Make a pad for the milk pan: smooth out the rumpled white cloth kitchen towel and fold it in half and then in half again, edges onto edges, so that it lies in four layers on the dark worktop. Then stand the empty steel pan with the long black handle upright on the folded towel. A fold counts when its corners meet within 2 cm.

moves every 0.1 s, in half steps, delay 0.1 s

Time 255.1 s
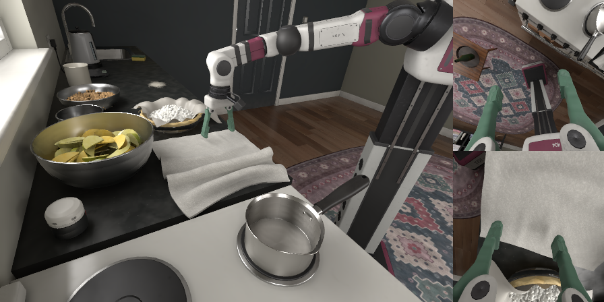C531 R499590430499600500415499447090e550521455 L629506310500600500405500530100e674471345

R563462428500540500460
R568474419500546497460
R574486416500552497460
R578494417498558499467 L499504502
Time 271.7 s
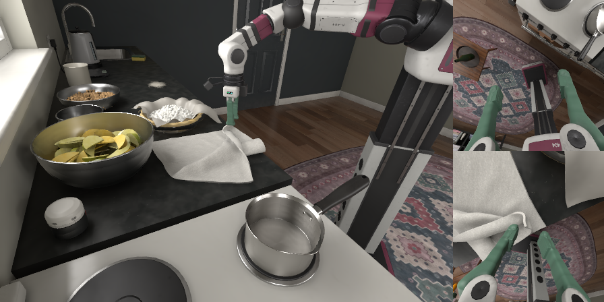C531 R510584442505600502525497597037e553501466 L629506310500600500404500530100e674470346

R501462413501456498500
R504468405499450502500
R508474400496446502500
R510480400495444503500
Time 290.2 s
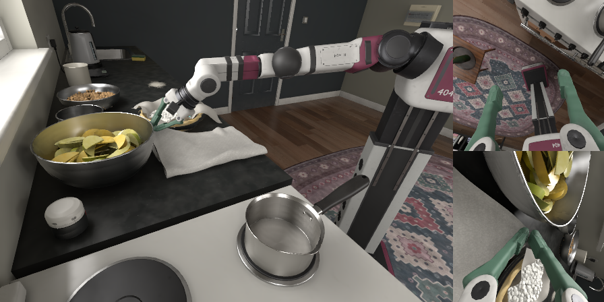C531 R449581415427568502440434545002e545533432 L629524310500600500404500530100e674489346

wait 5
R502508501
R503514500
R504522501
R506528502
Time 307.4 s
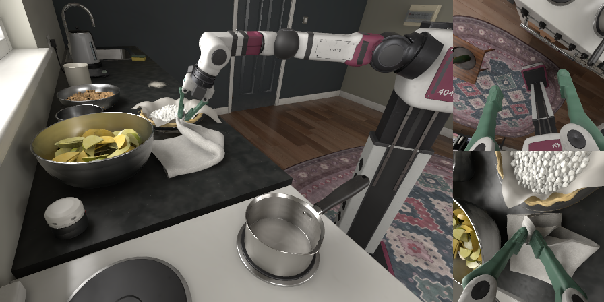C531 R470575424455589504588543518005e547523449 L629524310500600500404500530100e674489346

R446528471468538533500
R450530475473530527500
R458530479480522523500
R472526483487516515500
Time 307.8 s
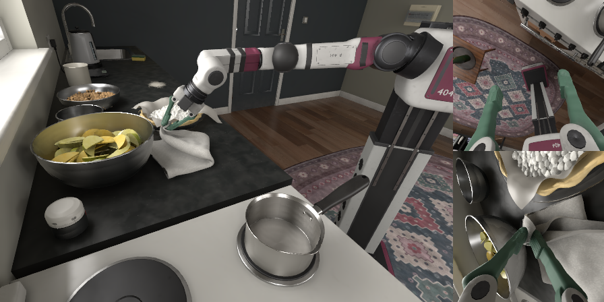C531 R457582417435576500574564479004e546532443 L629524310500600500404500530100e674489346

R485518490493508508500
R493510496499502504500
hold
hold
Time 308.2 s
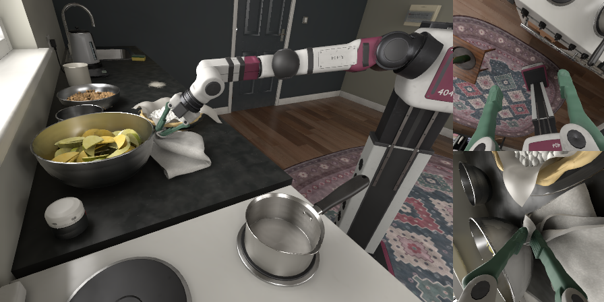C531 R453584414431572500569567473004e546535437 L629524310500600500404500530100e674489346

hold
R500508500
R500512500499502502500
R498516499
R498518499499500502500
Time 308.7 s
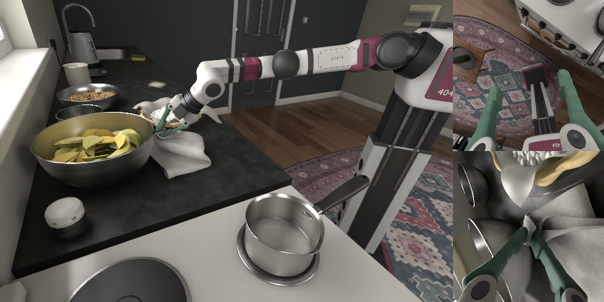C531 R453586415430572500569567472004e546536437 L629524310500600500404500530100e674489346

R498516499
R499514502
hold
hold
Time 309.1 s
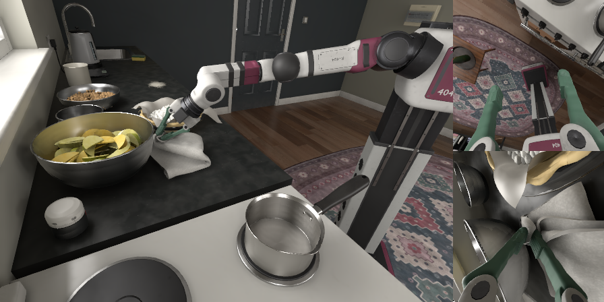C531 R453588415430571500568567472004e546538436 L629524310500600500404500530100e674489346

hold
R498504499500500500523
R497502500
R497500500500500503500
R496500502
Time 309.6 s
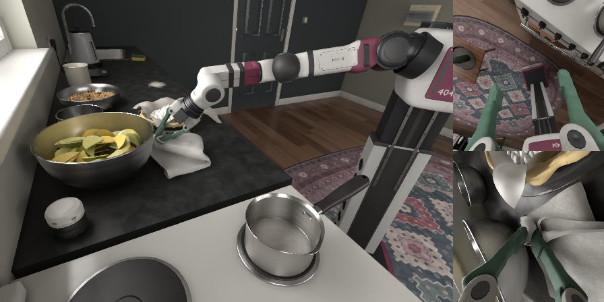C531 R453588415430571500568568472010e546538435 L629524310500600500404500530100e674489346

R496500502
R494500500
R494502500502500501500
R497502500
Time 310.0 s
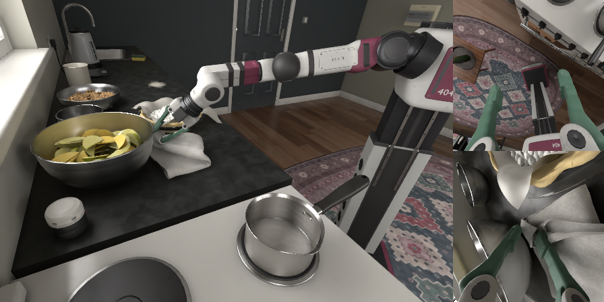C531 R452587415429570500567568472027e546537435 L629524310500600500404500530100e674489346

R497498500
R499494502499500502500
R504484501
R513474501501498498500
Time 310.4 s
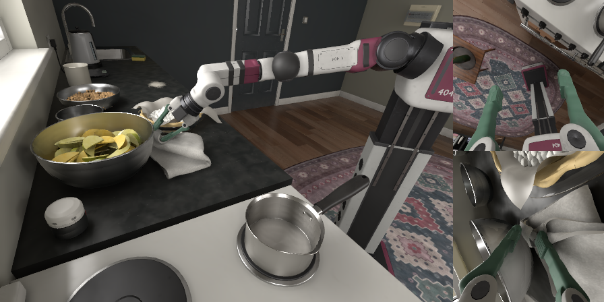C531 R452586415428569500567569472027e546537436 L629524310500600500404500530100e674489346

R520468502505496494500
R530466502509490489500
R540466503519478482500
R547468504528468474500
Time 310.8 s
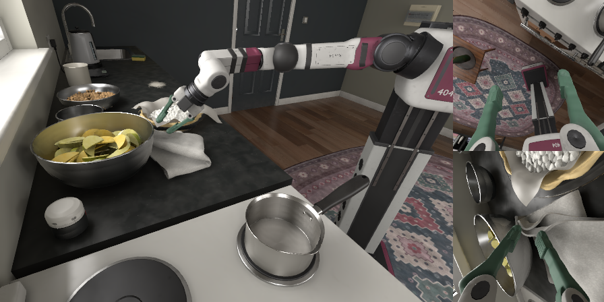C531 R458579415432573500572567480027e546532444 L629524310500600500404500530100e674489346

R550476507531462471500
R550486507531458468500
R550498507529454467500
R549508505525450469500
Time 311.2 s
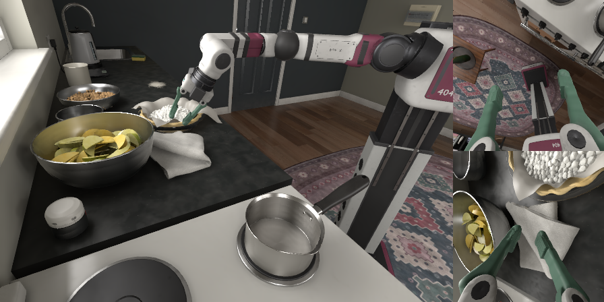C531 R468574417449586501585550518027e546524448 L629524310500600500404500530100e674489346

R547512507523450467500
R547512510523452467500
R547512507522452469500
R543512506521456470500
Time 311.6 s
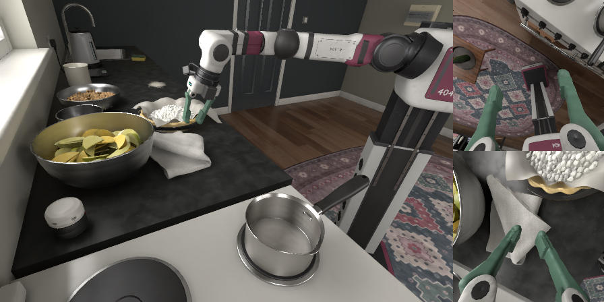C531 R479576418471596503580523556027e546523447 L629524310500600500404500530100e674489346

R533510505517466478500
R523506504512478486500
R511504502505490494500
hold
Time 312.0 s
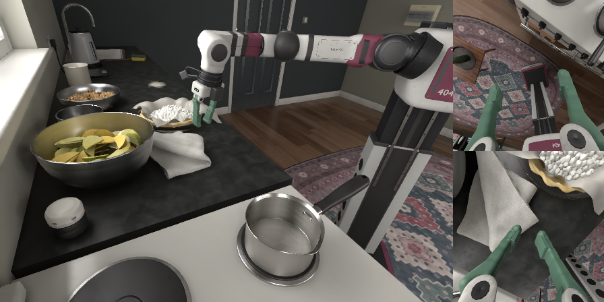C531 R485577419483598508567506574027e546524445 L629524310500600500404500530100e674489346

hold
hold
R499514507496496499508
R495530514492490501500
R492544522489484501500
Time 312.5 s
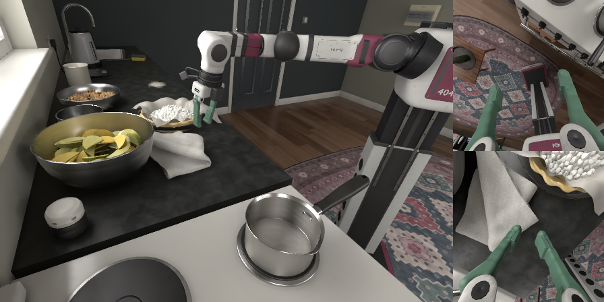C531 R485578419484598507566505575027e546524445 L629524310500600500404500530100e674489346

R492552525487482502500
R493548520490488502500
R496540510494494500500
R499534502
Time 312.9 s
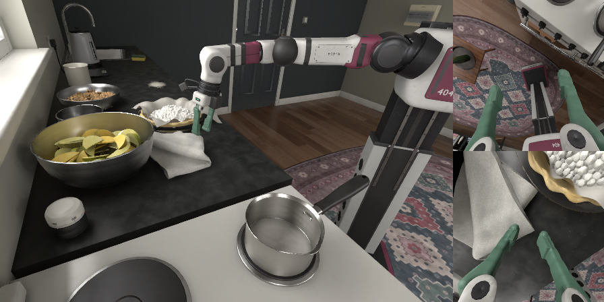C531 R484588425483598497557512581035e547529450 L629524310500600500404500530100e674489346

R500530497
R500524500
R500518500
R499510502
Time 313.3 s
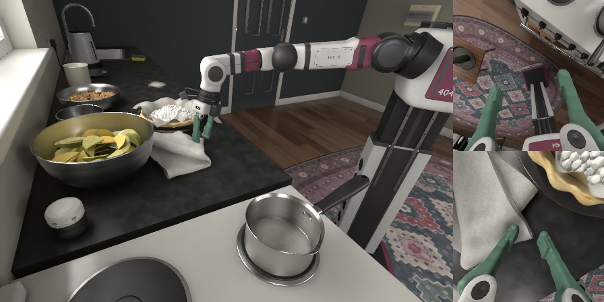C531 R483595425483598496556513582035e547533449 L629524310500600500404500530100e674489346

R500504500
hold
hold
R498502499500500500470
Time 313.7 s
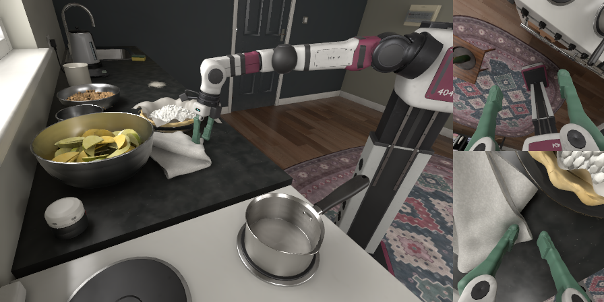C531 R483596425483598496556513582035e547534449 L629524310500600500404500530100e674489346

R497502497
R497502495
R495502493
R495502493
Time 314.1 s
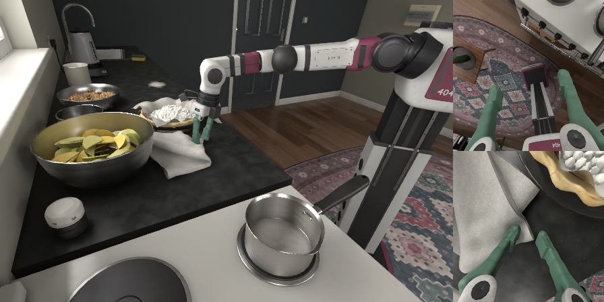C531 R483596424483598496556513582027e547534448 L629524310500600500404500530100e674489346

R495502493
R495502493
R495502493
R497502495
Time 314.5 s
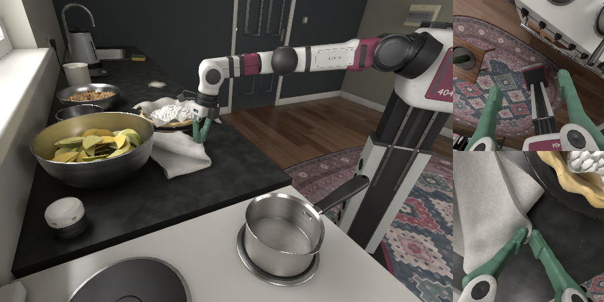C531 R482596423483598496556513582004e547534445 L629524310500600500404500530100e674489346

R497502495500500500497
hold
hold
R498502499499500502506
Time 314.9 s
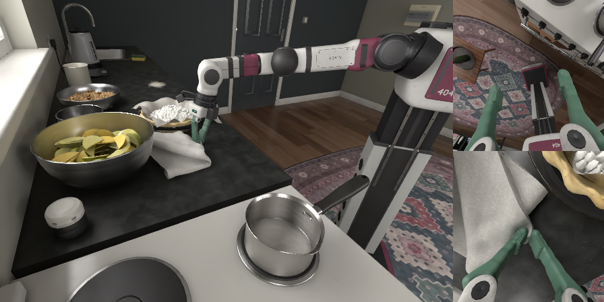C531 R481596422483598496556513582004e546535443 L629524310500600500404500530100e674489346

R498498499
R498482496502498504500
R495464490505496507500
R492448482505496510500
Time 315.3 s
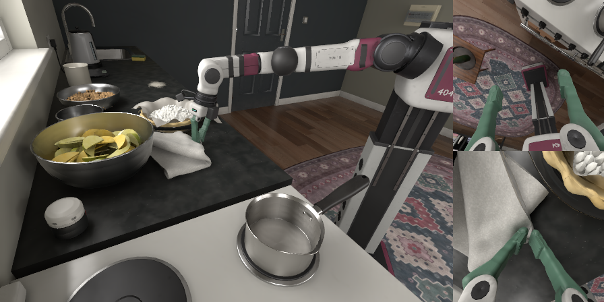C531 R481594421481598496555514582004e546534444 L629524310500600500404500530100e674489346

R488440471505494512500
R482444457504490514500
R478454443501488514500
R476468434501488514500
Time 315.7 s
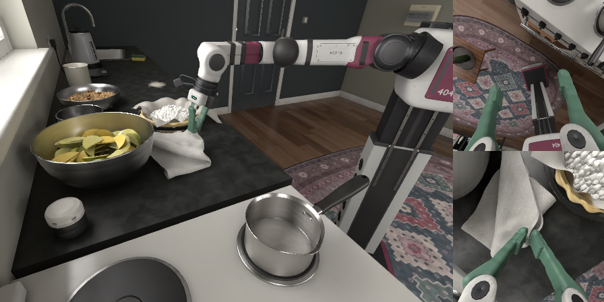C531 R478581415473596498549516585004e546528443 L629524310500600500404500530100e674489346

R477480429500486516500
R478492425498484517500
R482504423497484519500
R487516424497486516500
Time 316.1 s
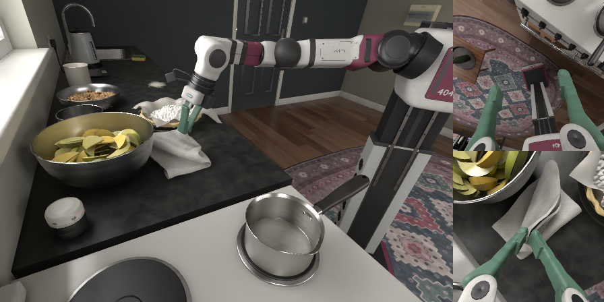C531 R473576399463593495538521590004e545528433 L629524310500600500404500530100e674489346

R491526428497486513500
R496532435497488513500
R498532448496490510500
R499524465498492506500
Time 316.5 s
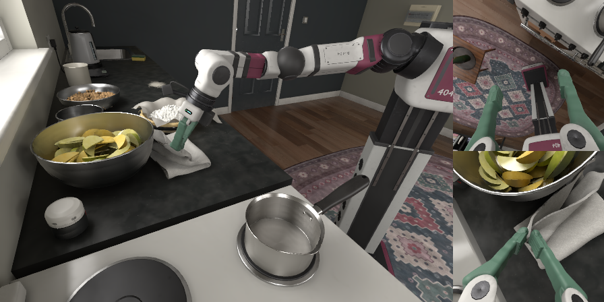C531 R471581384454588489526526593004e545533424 L629524310500600500404500530100e674489346

R500516482
R501508493
hold
hold
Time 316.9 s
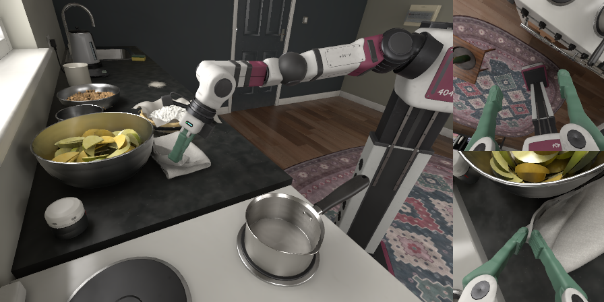C531 R471584378452587486522527594004e546535420 L629524310500600500404500530100e674489346

hold
hold
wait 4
R498496511500502500500
R495490524500504500500
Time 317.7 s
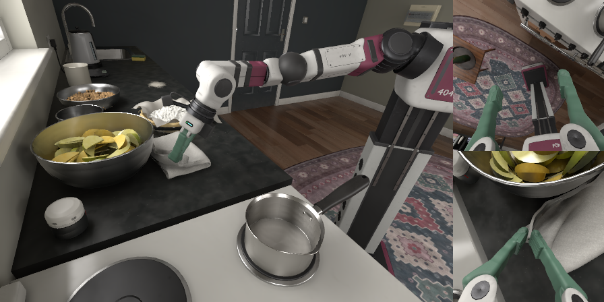C531 R471584378452587486522527594004e546535420 L629524310500600500404500530100e674489346

R494484543501508498500
R493476560501514496500
R490474569501516493500
R493476571501518493500
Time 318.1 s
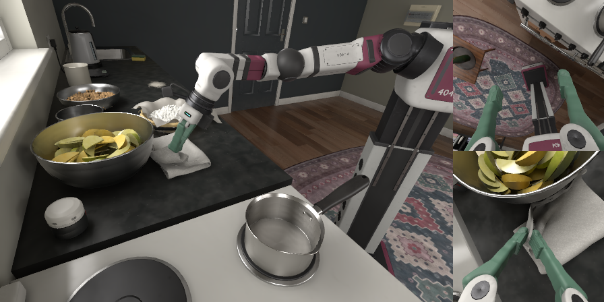C531 R469580387452587490529527592004e545533426 L629524310500600500404500530100e674489346

R505484571502522491500
R516494570502526489500
R529504570500530484500
R537512570500534482500
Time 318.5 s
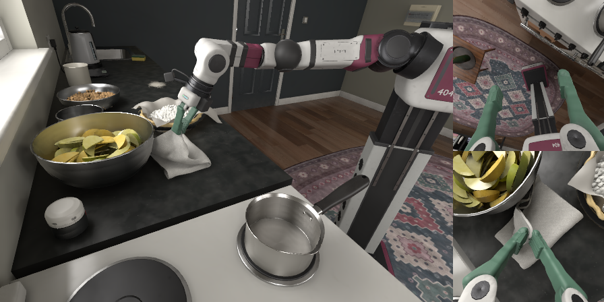C531 R470577403457590498545524586004e545529435 L629524310500600500404500530100e674489346

R543514567502538480500
R546512559503538479500
R557508547505536476500
R569506534507536474500
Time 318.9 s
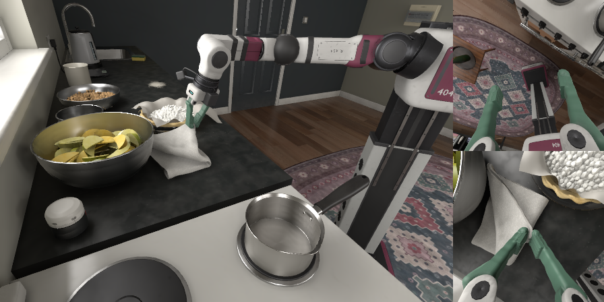C531 R477578416469595507567516572004e546526443 L629524310500600500404500530100e674489346

R577504522510538474500
R582502516509538471500
R583502509508540473500
R582504503508540478500
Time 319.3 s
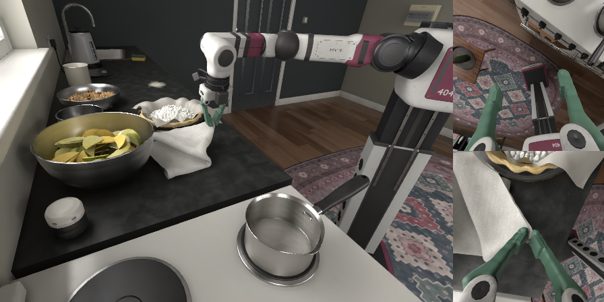C531 R495579423494598519588496548004e546523447 L629524310500600500404500530100e674489346

R582510497507540483500
R580514491508540488500
R576514487507538492500
R570516484505534497500
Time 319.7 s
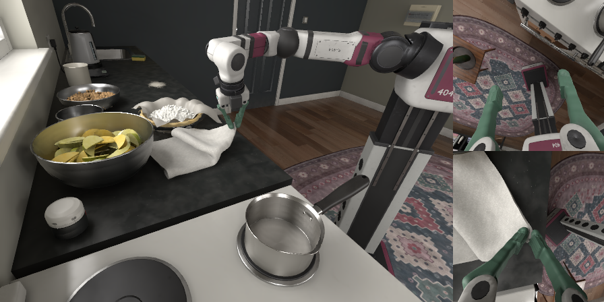C531 R510580423511597524596484523004e547522451 L629524310500600500404500530100e674489346

R562522480506526502500
R555524477505520507500
R550524477502518510500
R545522479501516511500
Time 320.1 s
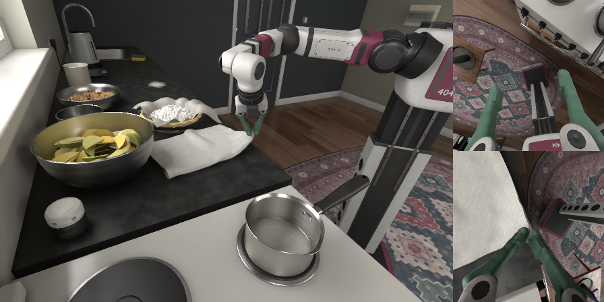C531 R525584419516595526599484500004e548520454 L629524310500600500404500530100e674489346

R533518484501510508500
R521512489500506503500
R509508492499504502500
hold
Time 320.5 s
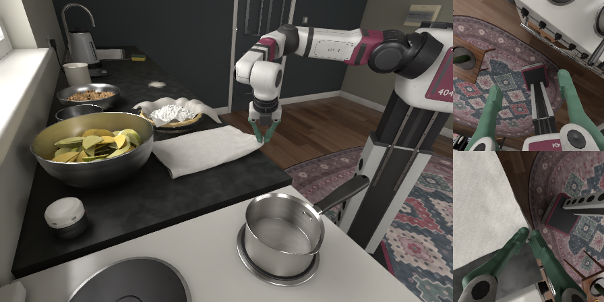C531 R534588415511596526599491489004e548521455 L629524310500600500404500530100e674489346

hold
hold
R508500497500502497500
R518500495500502494500
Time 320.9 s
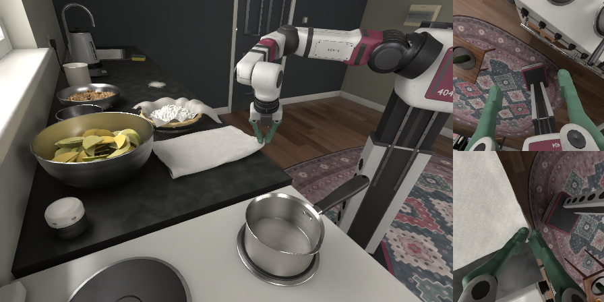C531 R535588415512596526599491488004e548521455 L629524310500600500404500530100e674489346

R530498490499504492500
R536494486501504490500
R523482483501496496500
R500470479502486504500
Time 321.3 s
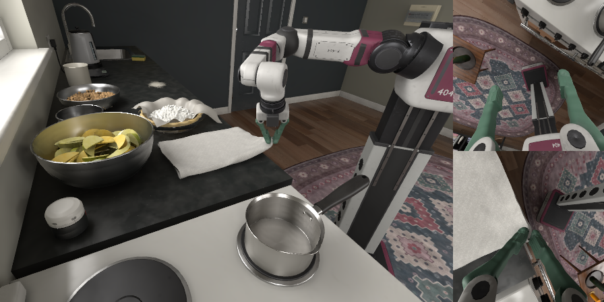C531 R541587413517595525598486487004e548522454 L629524310500600500404500530100e674489346

R474464472496474507500
R452466466489464506500
R438474462480456504500
R434482460475452502500
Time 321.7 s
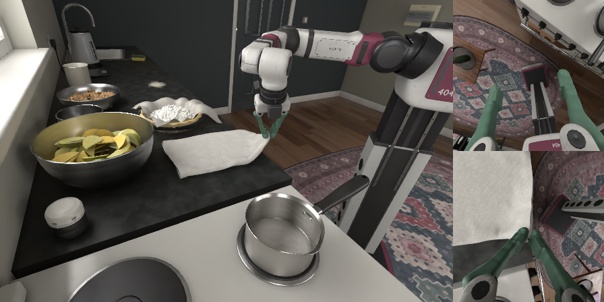C531 R534579406508597523599490509004e547521451 L629524310500600500404500530100e674489346

R431490461473448500500
R431494461476446500500
R432502462480442501500
R434508463487440502500
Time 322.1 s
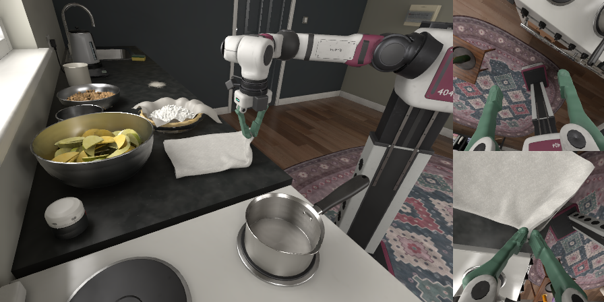C531 R519576398503600506587494549004e546523447 L629524310500600500404500530100e674489346

R437514463492442503500
R440518466493444505500
R444522470496450507500
R449524474496456510500
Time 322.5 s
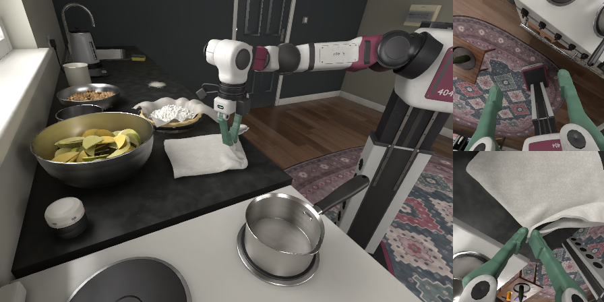C531 R505579390501600501558499581004e545531435 L629524310500600500404500530100e674489346

R453526475498462511500
R458526479498468511500
R468522482498476509500
R478516489500484506500
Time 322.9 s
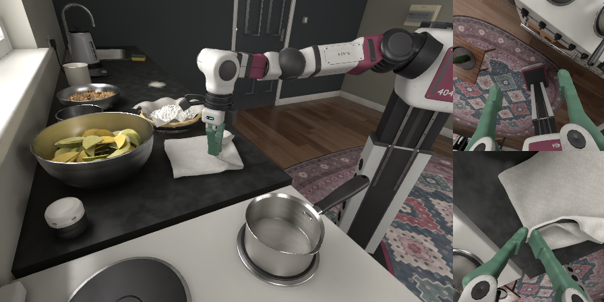C531 R496584385495600498534503594004e545533423 L629524310500600500404500530100e674489346

R488508495
R497504500500498503500
hold
hold
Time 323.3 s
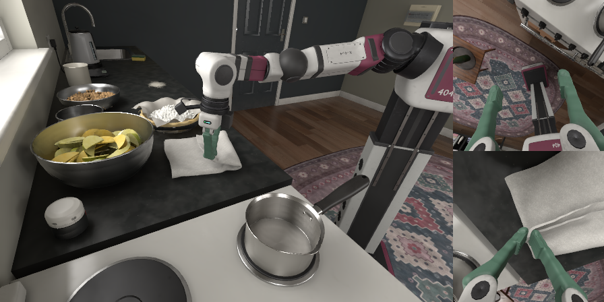C531 R494585384493600498529503596004e546532420 L629524310500600500404500530100e674489346

hold
hold
R493496505499500502500
R487488512498500506500
R477480523498500511500
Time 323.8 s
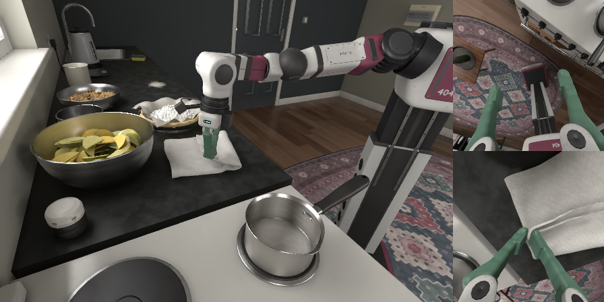C531 R493585385493600498529504596004e546532420 L629524310500600500404500530100e674489346

R467474535498500514500
R461468538495502514500
R461468538495502517500
R462474528497500519500
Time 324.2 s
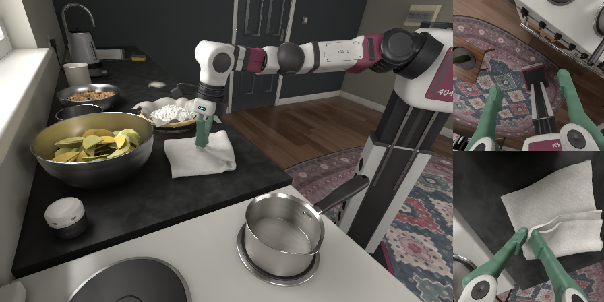C531 R486579391483598496529509595004e545529427 L629524310500600500404500530100e674489346

R464482517495502517500
R467500492494502516500
R471516472494502519500
R477526459494502516500
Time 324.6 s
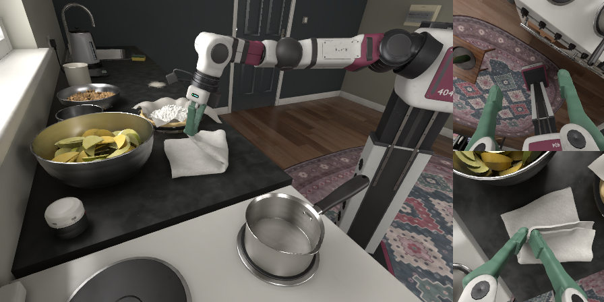C531 R479574395472596493529515594004e544528431 L629524310500600500404500530100e674489346

R484530457494502513500
R492530458495502509500
R497530460495500506500
R500530463495500506500
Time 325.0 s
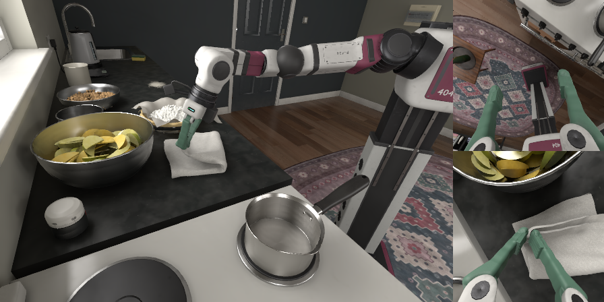C531 R475581386462592490529523593004e545532425 L629524310500600500404500530100e674489346

R499530467496500505500
R498522475496500502500
R499514483
R501508493499500502500
